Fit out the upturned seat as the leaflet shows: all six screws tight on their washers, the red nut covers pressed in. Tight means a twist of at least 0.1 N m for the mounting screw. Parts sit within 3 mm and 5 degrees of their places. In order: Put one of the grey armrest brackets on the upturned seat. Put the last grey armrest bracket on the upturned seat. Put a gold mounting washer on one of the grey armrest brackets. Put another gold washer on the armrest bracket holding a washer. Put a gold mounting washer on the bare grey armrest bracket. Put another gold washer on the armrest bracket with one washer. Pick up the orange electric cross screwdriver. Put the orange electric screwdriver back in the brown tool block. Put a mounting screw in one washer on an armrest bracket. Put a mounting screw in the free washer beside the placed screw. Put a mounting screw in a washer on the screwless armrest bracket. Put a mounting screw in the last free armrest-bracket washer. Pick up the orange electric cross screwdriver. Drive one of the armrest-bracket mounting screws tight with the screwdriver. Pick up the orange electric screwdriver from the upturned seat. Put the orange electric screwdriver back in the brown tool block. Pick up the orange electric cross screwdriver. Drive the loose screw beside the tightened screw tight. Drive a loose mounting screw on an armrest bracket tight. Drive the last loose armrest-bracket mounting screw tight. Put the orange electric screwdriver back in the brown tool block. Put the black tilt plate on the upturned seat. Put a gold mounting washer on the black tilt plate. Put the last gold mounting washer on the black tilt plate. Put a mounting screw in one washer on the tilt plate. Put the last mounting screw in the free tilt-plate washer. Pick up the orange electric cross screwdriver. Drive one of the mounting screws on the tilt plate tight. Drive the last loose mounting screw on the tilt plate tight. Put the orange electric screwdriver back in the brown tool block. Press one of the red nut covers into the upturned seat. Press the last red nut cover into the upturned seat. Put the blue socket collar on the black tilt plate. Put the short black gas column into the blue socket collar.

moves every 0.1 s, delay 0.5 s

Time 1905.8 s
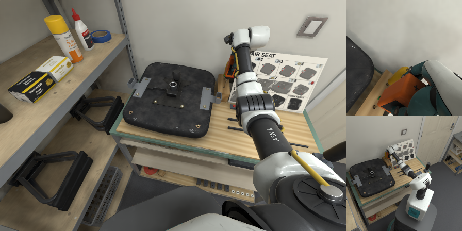C550 R580609425497600504516497599035t517520624i524570625m505570625r489543556l478542551e561582323 E480550

R499502497
R499502498
R500502498
R499503498
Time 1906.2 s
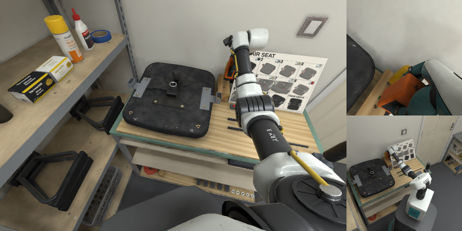C550 R580611425497600504516497599035t517520624i524570625m505570625r489543556l478542551e561583323 E480550

R500502498
R499502498
R499503498
R499503498
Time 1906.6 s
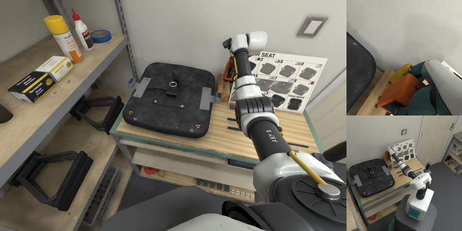C550 R580613425497600504516497599035t517520624i524570625m505570625r489543556l478542551e561584322 E480550

R500503498
R500503497
R500503498t501534489m500484493
R500502498
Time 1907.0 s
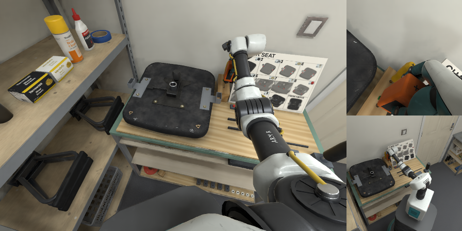C550 R580616425497600504516496599035t517520624i524570625m505570625r489543556l478542551e561585322 E480550

R499500499
R499499498
R499497498
hold
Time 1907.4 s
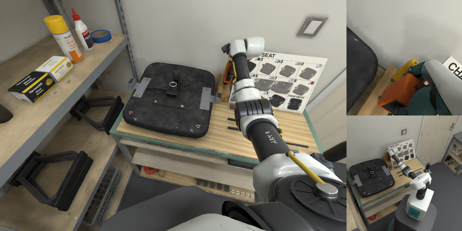C550 R580619425497600504516497599035t517520624i524570625m505570625r489543556l478542551e561586322 E480550

hold
hold
hold
hold
R499498498t501522495i499490498m500490497
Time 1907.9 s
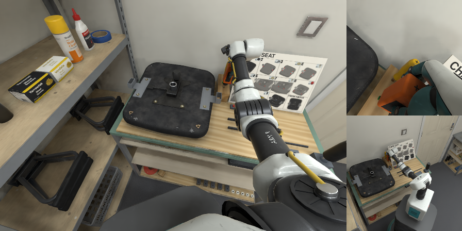C550 R580619425497600504516497599035t516520624i524570625m506570625r489543556l478542551e561586322 E480550

Rt500504500i500498500m500498500
Rt500498500i500502500m500502500
Rt500497500i500504500m500504500
Rt500494500i500508500m500508500r500499501l500499501
Rt499485499i499517500m500517500r500500503l500500503
Rt499489500i499513500m500513500r500499504l500499503
Rt499494500l501498506
Rr501497504l501499503
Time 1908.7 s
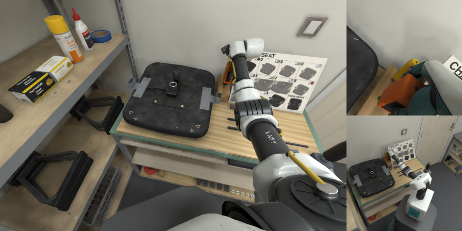C550 R580619425497600504516496599040t516517625i524572626m506572625r489543556l478542551e561586322 E480550

Rt500501500r501498504l500500503
Rr500499505l500500502
Rr500500502
Rr500500502l501499502
